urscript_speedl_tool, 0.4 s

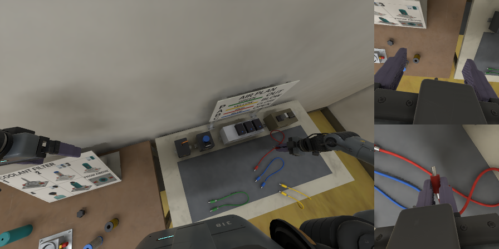R 569 771 141, -29 96 6, 22 0 97, 14. L -374 367 47, 0 100 0, 98 0 19, 94. Base. Head -11 69. Camera 857, 0 93 36, 100 0 0

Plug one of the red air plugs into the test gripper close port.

speedl(in_tool([-0.127, 0.123, -0.052, -0.34, -0.02, 1.11]), a=5) # right
rq_move(254) # right
speedl(in_tool([0.000, 0.000, 0.000, 0.00, 0.00, 0.00]), a=5) # left
rq_move(0) # left
set_base([0.000, 0.000, 0.000])
set_head([0.00, 0.00])
